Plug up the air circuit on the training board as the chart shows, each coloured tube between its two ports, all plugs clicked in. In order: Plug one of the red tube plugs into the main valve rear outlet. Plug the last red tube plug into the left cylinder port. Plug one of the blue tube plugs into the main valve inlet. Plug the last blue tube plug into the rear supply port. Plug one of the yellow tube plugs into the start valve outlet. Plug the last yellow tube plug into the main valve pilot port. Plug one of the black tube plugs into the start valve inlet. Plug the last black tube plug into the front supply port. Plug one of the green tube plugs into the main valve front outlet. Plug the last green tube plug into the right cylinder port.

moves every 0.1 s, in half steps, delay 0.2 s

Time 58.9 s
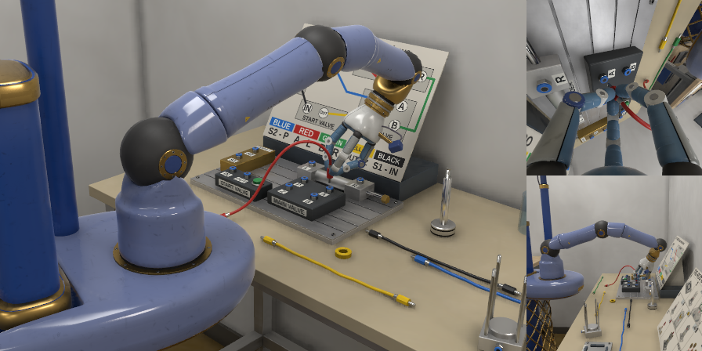C523 R539660625446583484420444479005t500493644i512504645m488504645e525584574

hold
hold
hold
hold
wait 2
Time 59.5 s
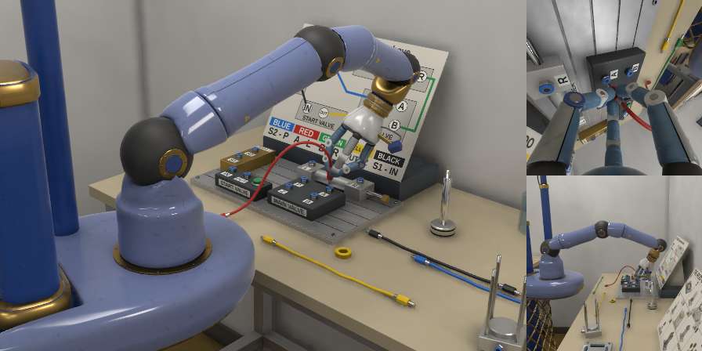C523 R539660626447583484420444479005t500493644i512504645m488504645e525584574

R500504500
R498508501
R498510501
R500508500
R502508499
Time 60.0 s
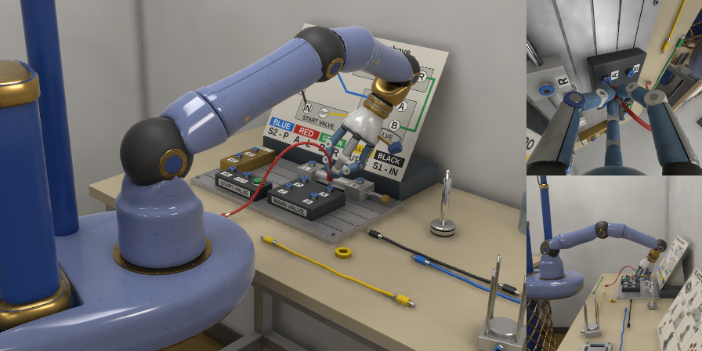C523 R539661626447583484420444479005t500493644i512504645m488504645e525585574

R502508499
R500506500
hold
hold
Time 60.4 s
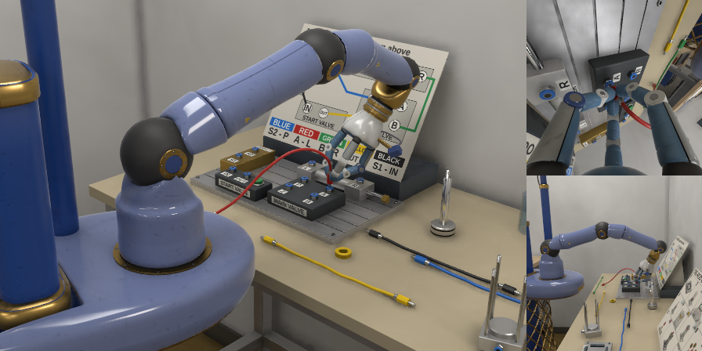C523 R539663626447583484420444479005t500493644i511504645m488504645e525586574

hold
hold
hold
hold
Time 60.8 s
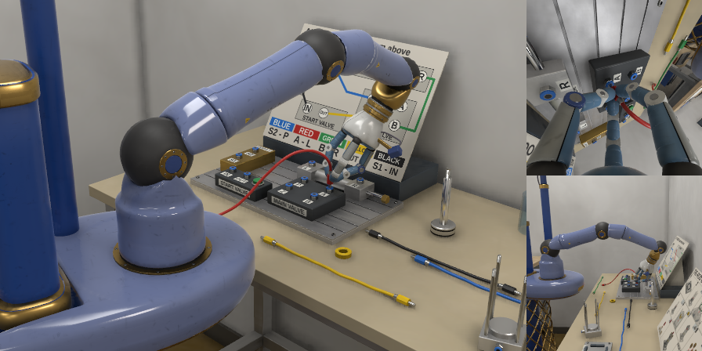C523 R539663626447583484420444479005t500493644i511504645m488504645e525586574

hold
hold
hold
hold
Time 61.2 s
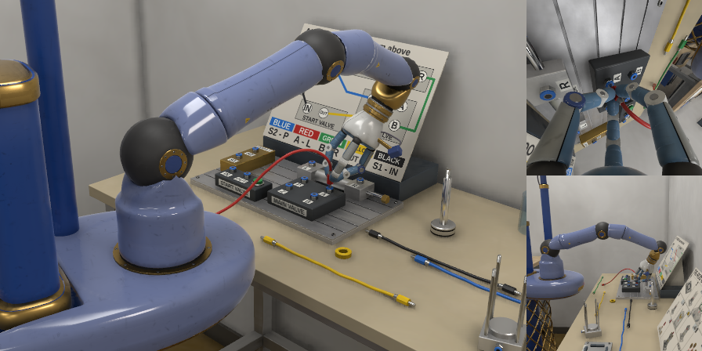C523 R539663626447583484420444479005t500493644i511504645m488504645e525586574

R500504500
R500506500
hold
R499504498
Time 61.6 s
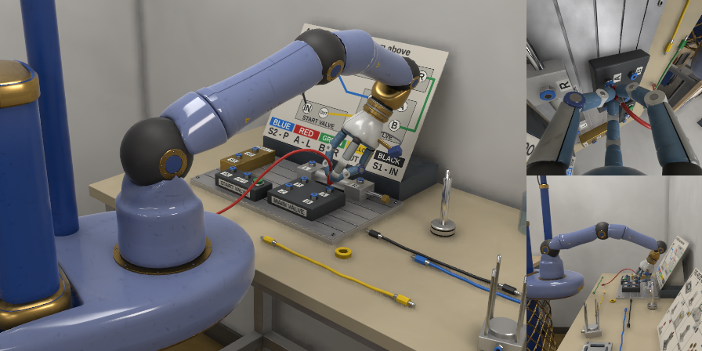C523 R539663626447583484420444479005t500493644i511504645m488504645e525586574

hold
hold
hold
hold
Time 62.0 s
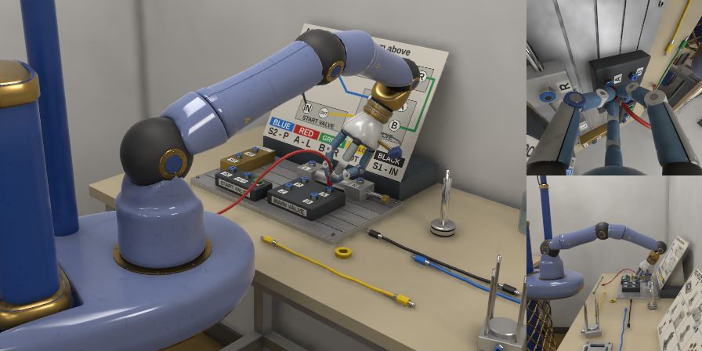C523 R539663625447583484420444479005t500493644i511504645m488504645e525586574

Ri483498491
hold
Ri480496489m520496489
R498506501t500507496i474493483m525493483
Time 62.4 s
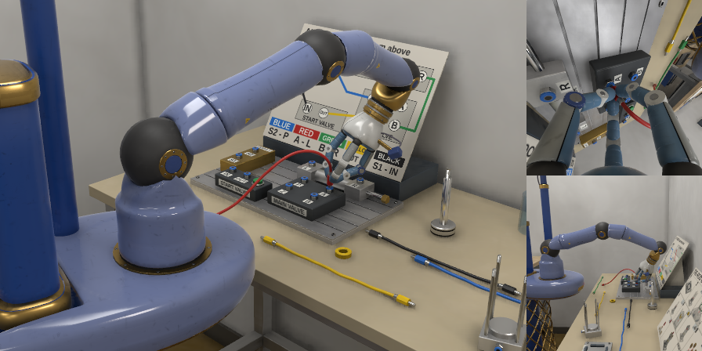C523 R539663625447583484420444479005t500493644i511504645m488505645e525586574

R498510501i474492482m526492482
R497514500
R499514498t500505498i475493484m525493484
R499516498
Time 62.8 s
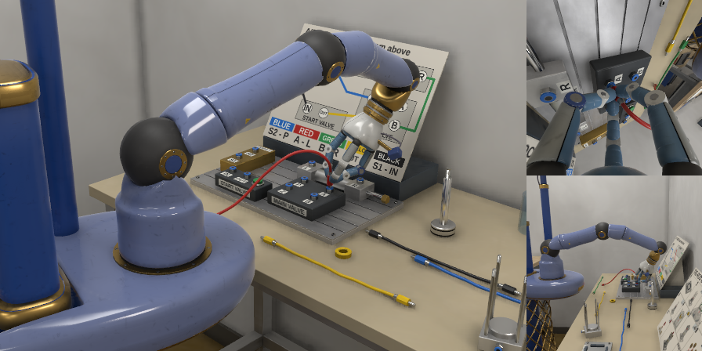C523 R539664626447583484420444479003t500495643i511504644m489504644e525587575

R500518500
hold
hold
Rt500503498
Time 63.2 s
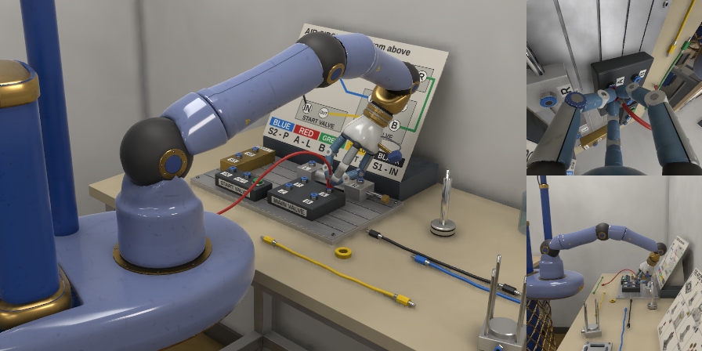C523 R539665626447583484420444479003t500496643i511504644m489505644e526588575

hold
hold
Ri474493484
Rt500503499
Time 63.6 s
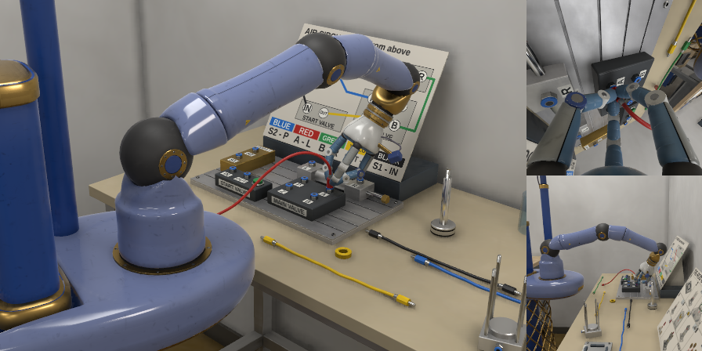C523 R539666626447583484420444479003t500495643i511504644m489505644e526588575

hold
R497500500
R498492501
Rt500503498i473493482m526493482
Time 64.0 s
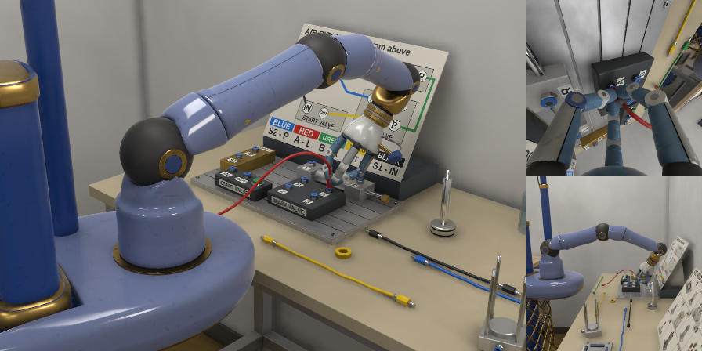C523 R539665626447583484420444479003t500495643i511504644m489505644e525587575

R500494500m527492482
hold
R500496500
Ri472494481
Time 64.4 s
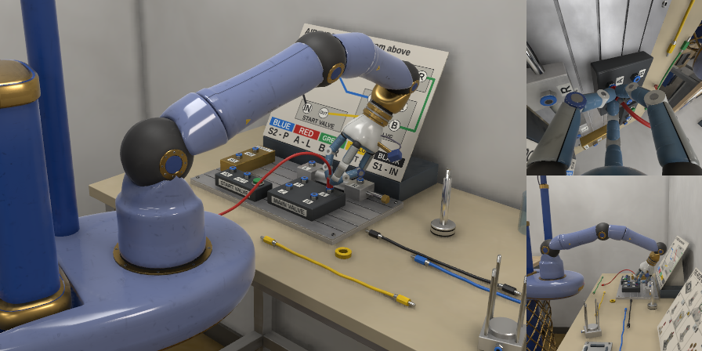C523 R539665626447583483420444479003t500494644i511503644m489504644e525587575

Rt500504498
hold
hold
R500504500
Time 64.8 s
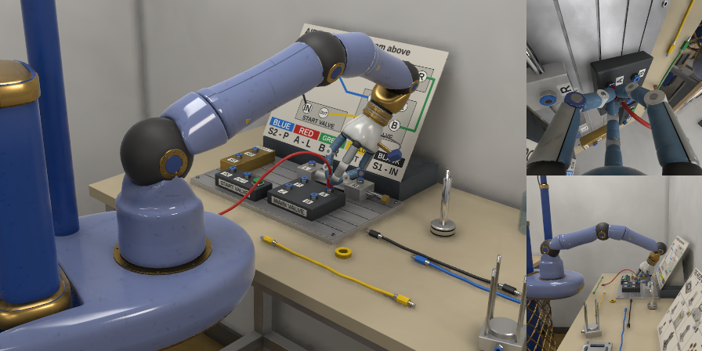C523 R539665626447583484420444479003t500494644i511503644m489503644e525587574

R499512498
R497512500t500503498i473494482
Rt500502499i481493488m520495488
R497506500t500501500i492498497m507498497
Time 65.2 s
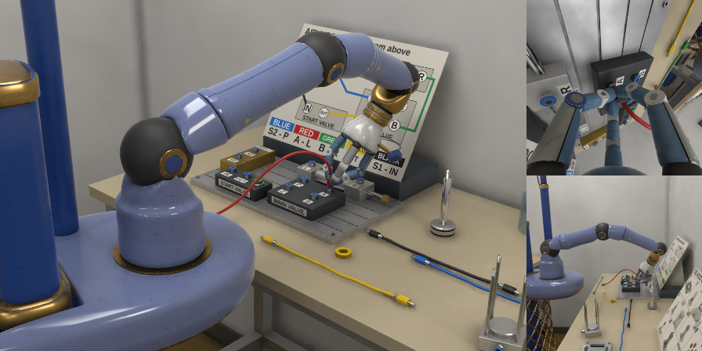C523 R539665626447583484420444479003t500495643i511503644m489504644e526587575

R497500500t500499500i500500501m499500500
Rt500498500i501502500m499500500
R497500500t500498500i501502500m499501500
Rt500497500i502503500m499501500
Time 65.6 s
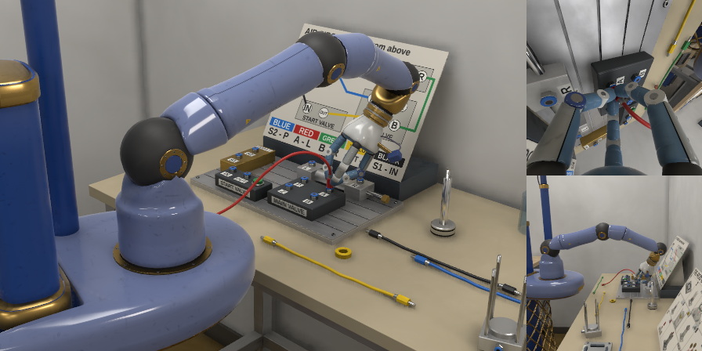C523 R539665626447583484420444479005t500493644i512502645m488504644e525587574

Rt500491501i505506501m495504501
Rt500489502i507509502m493506502
Rt500491502i506508501
Rt500495502i502503501m498503501
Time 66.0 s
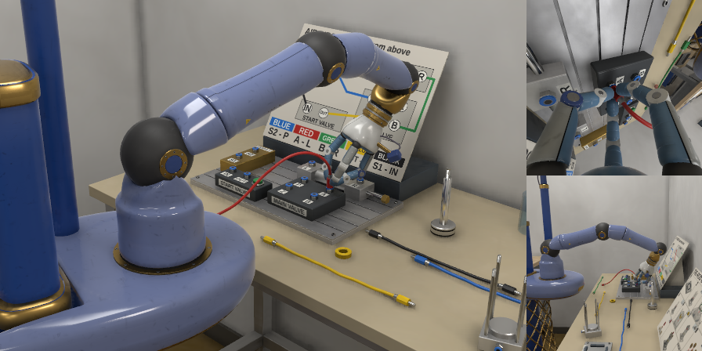C523 R539665626447583484420444479015t500487644i516506645m485506645e525587575

Rt500497501i499500501
hold
hold
hold
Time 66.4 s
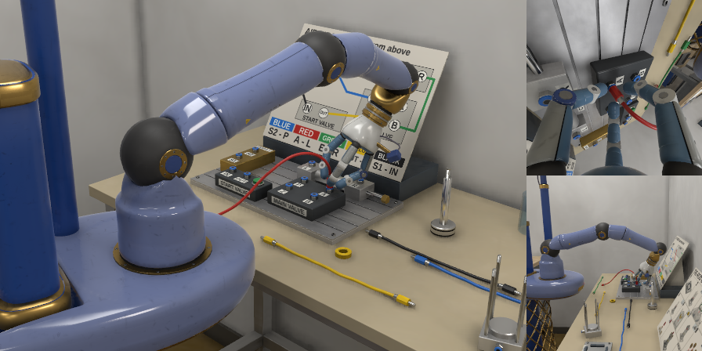C523 R539665626447583484420444479027t500480646i519511647m481510646e525587575

hold
hold
hold
hold
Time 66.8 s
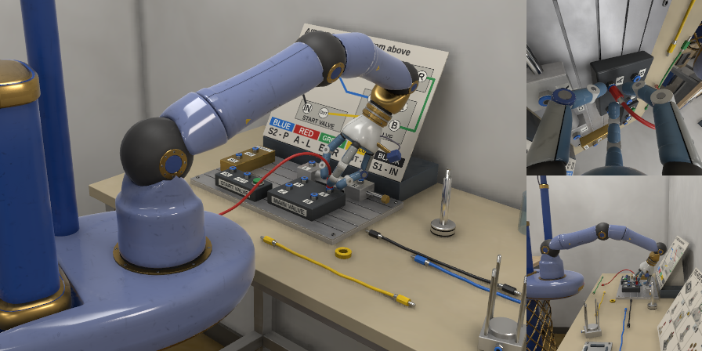C523 R539665626447583484420444479026t500479646i518510647m481510646e525587575

R510484502
R517464504499502498500
R518438506502510496500
R515422505502520493500
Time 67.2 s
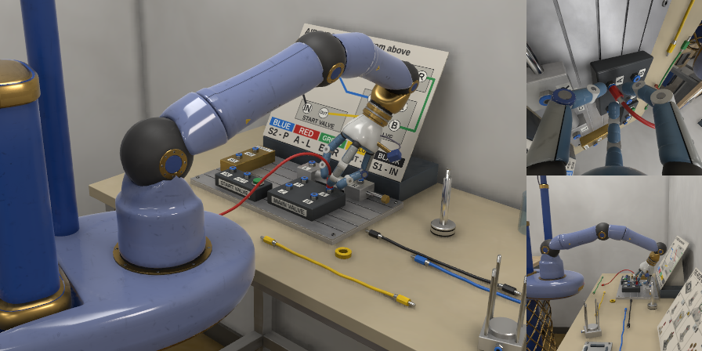C523 R540663626447583484420444479026t500479646i518510647m481510646e525587575

R507422499502532487500
R496432495500544484500
R487440490500550482500
R481448487500550482500
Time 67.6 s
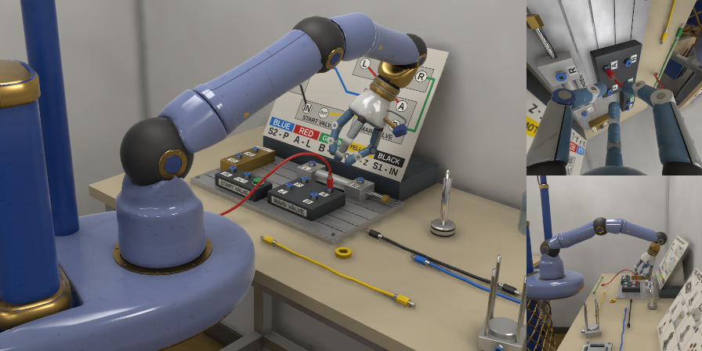C523 R542649627451587494413451493026t500479646i518510647m481510646e523572568

R475458487498550483500
R471466488496550483500e434418469
R467472489493550482500
R462476490491550484500
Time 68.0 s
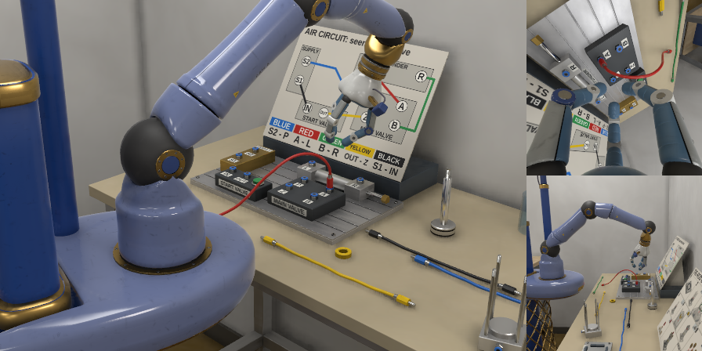C523 R538639625463593509411462526026t500479646i518510647m481510646e511552558

R458482488490550485500
R456488488490550485500
R453492488487550485500
R450494488485548486500
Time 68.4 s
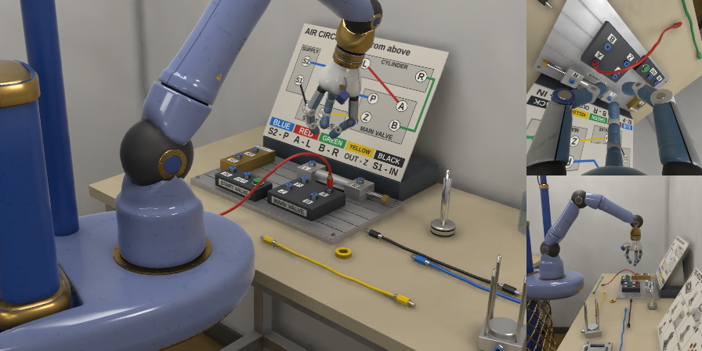C523 R531635623479597514423475559026t500479646i518510647m481510646e497540554

R450496488485548489500
R451498486484550490500
R450498488482550492500
R448500489481550493500
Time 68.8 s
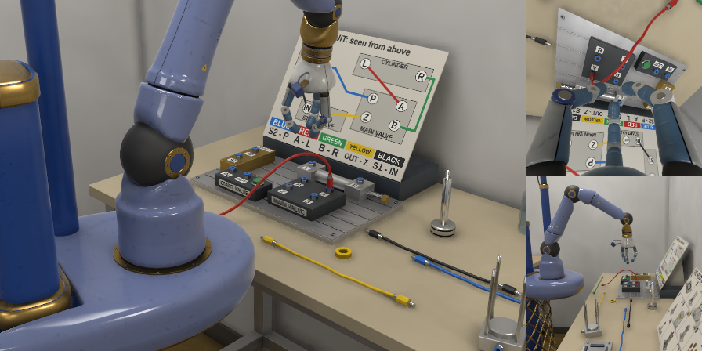C523 R521634620493599510448488584026t500479646i518510647m481510646e485535553

R448502489480550496500
R451504489480552496500
R456504488480552498500
R457506487482550500500
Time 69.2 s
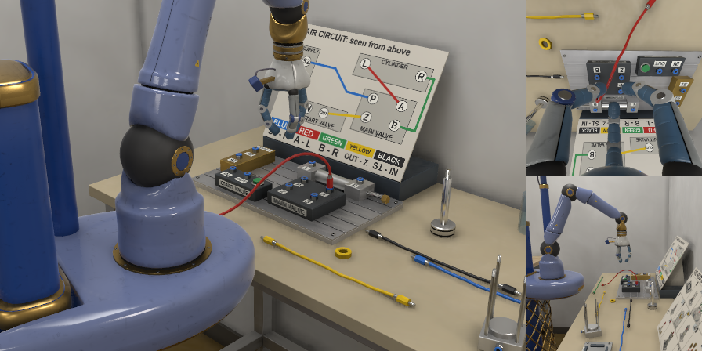C523 R511634617499600498481502598026t500479646i518510647m481510646e478533554

R460510490480550501500
R461516491481550503500
R462522493481550506500
R467524492482550507500
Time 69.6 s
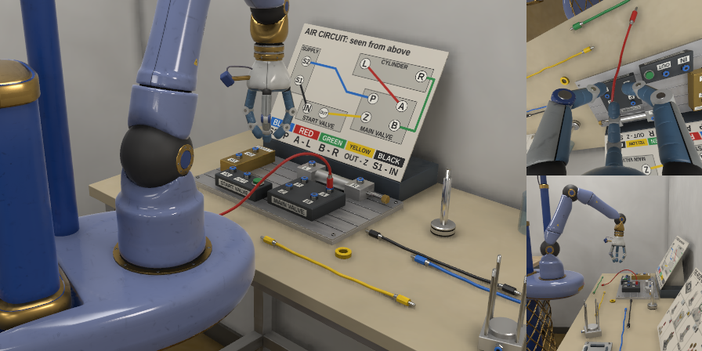C523 R502636614496599485518516597026t500479646i518510647m481510646e477535558

R471530493484550509500
R474534494484550509500
R478542493484550511500
R481546493485550513500
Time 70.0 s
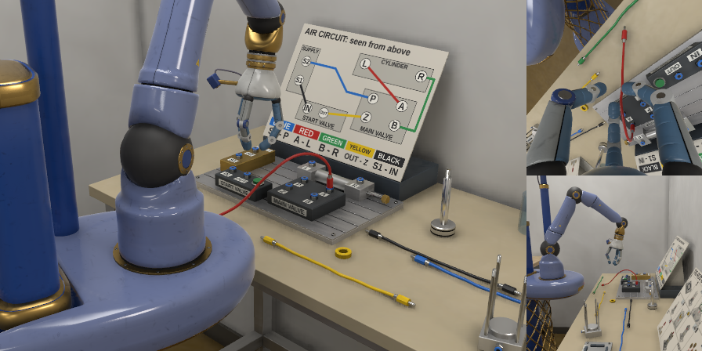C523 R495642613484596476550529582026t500479646i518510647m481510646e479538565

R481548493488550513500
R479546494489550515500
R481546493490550516500
R481548493493548516500
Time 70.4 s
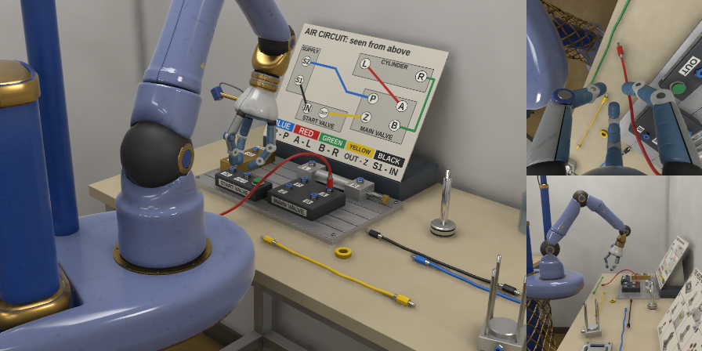C523 R490651611467591475572542555026t500479646i518510647m481510646e483543571

R482548494495544515500
R485546495496540514500
R488540495498532513500
R489534496499526508500
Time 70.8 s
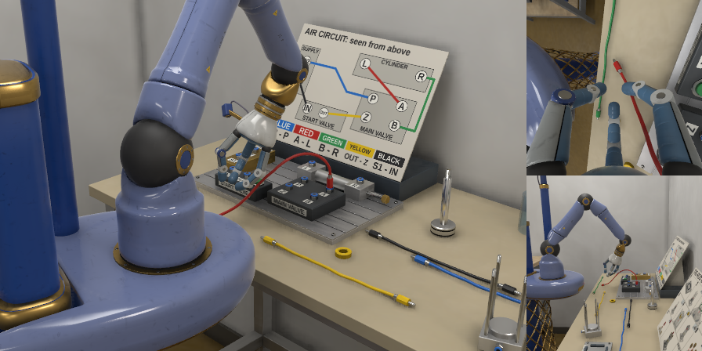C523 R485661610450585483581553527026t500479646i518510647m481510646e490548574

R490528498500520506500
R493520498500516506500
R496510498
R499502498
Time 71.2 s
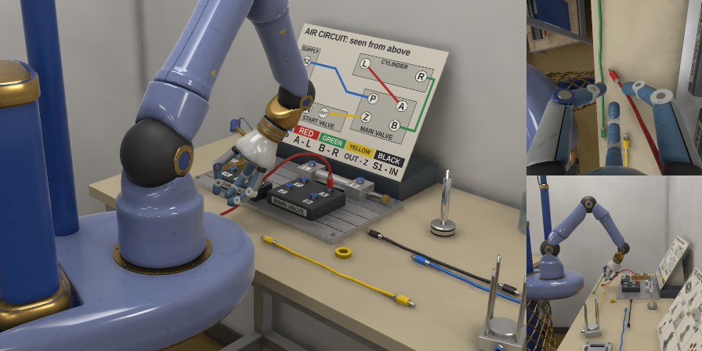C523 R483668610442581492581558511026t500479646i518510647m481510646e494551575

hold
hold
hold
R494506500
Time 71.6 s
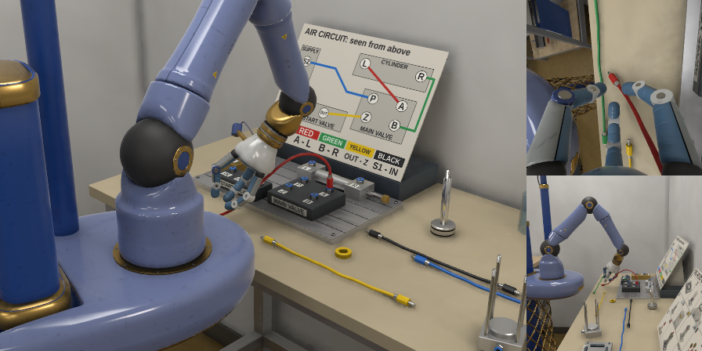C523 R482669610441581493580559509026t500479646i518510647m481510646e494551575

R487514498500502500500
R482520497
R480522496500502500500e495506512
R479524494500502500500
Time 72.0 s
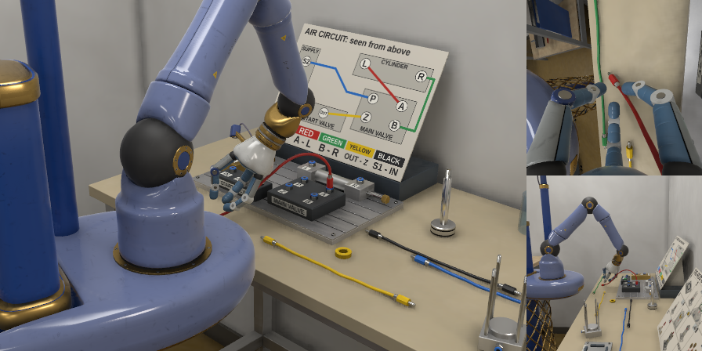C523 R481671609441581493580559509026t500479646i518510647m481510646e494552576

R479524494
R480522496500502500500
R486518499
R492514499
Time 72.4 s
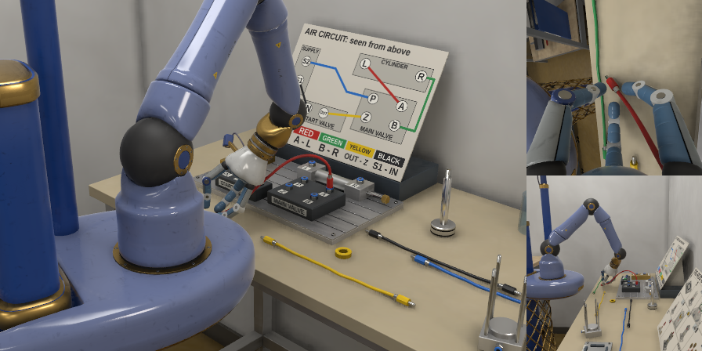C523 R476676608441581494580559508026t500479646i518510647m481510646e494554578

R494512500
hold
hold
Rt500502500i498499500m502500500
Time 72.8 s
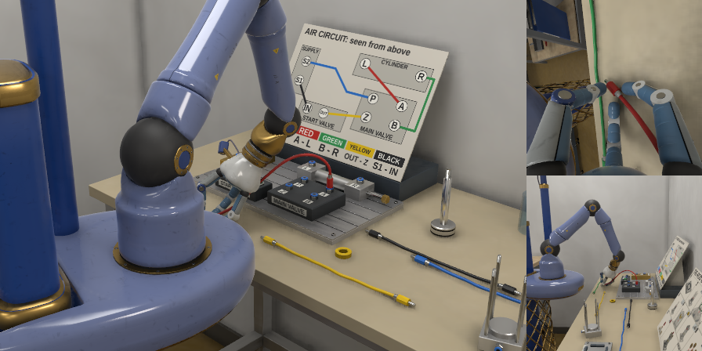C523 R474679608441581494580559507026t500479646i518510646m481510646e494555580

Rt500505500i496498500m504498500
Ri495498500
Rt500505500i495498500m503498500
Rt500505500i495498500m504498500
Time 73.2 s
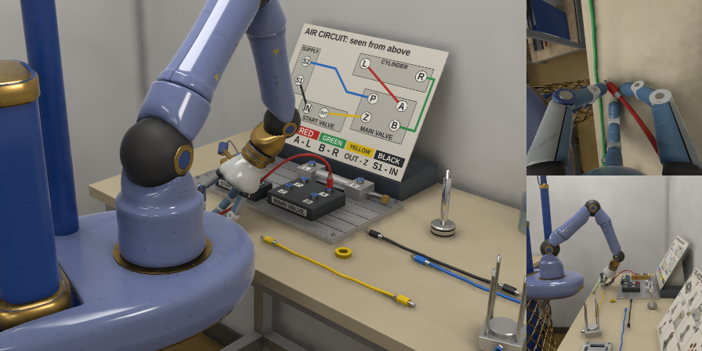C523 R474679608441581494580559507020t500482646i516508647m484509646e494555580

Rt500505500i495498500
Rt500499500i500499500m504498500
Rm504498500
Rm504498500
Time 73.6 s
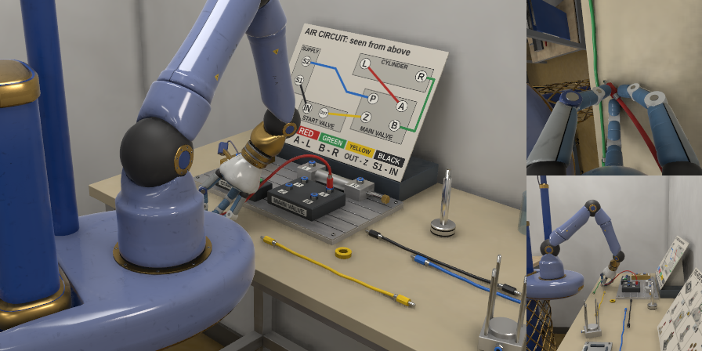C523 R474679608441581494580559507012t500487647i511508647m487507646e494555580

Rt500506498i493496497m504498498
Rt500509497i489494495m506496496
Rt500509497i488494494m507496495
Rt500509497i488493494m508496495
